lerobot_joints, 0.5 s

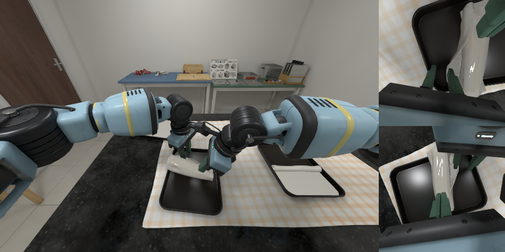R joints 132 35 -101 115 -86 58 1, 473 -43 48, 15 40 -90, 98 -21 7, 0. L joints 126 13 -97 79 98 -80 -58, 562 15 19, 4 -9 -100, -84 54 -8, 28. Torso joints 378. Base. Head 0 35. Camera 211 0 398, 82 0 -57, 0 -100 0
{"right_j1.pos": 132.2, "right_j2.pos": 35.1, "right_j3.pos": -100.6, "right_j4.pos": 114.9, "right_j5.pos": -85.6, "right_j6.pos": 57.9, "right_j7.pos": 0.7, "right_grip.pos": 0, "left_j1.pos": 125.9, "left_j2.pos": 13.1, "left_j3.pos": -97.3, "left_j4.pos": 78.8, "left_j5.pos": 97.9, "left_j6.pos": -80.2, "left_j7.pos": -58.3, "left_grip.pos": 26, "t1.pos": 378.3, "forward.pos": 0.0, "left.pos": 0.0, "turn_left.pos": 0.0, "pan.pos": 0.1, "tilt.pos": 35.1}

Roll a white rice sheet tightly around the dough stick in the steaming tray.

{"right_j1.pos": 132.1, "right_j2.pos": 35.1, "right_j3.pos": -100.7, "right_j4.pos": 114.6, "right_j5.pos": -85.5, "right_j6.pos": 57.9, "right_j7.pos": 0.5, "right_grip.pos": 5, "left_j1.pos": 125.5, "left_j2.pos": 12.5, "left_j3.pos": -97.3, "left_j4.pos": 77.0, "left_j5.pos": 97.6, "left_j6.pos": -80.1, "left_j7.pos": -59.3, "left_grip.pos": 26, "t1.pos": 378.1, "forward.pos": 0.0, "left.pos": -0.2, "turn_left.pos": 0.0, "pan.pos": 0.1, "tilt.pos": 35.1}
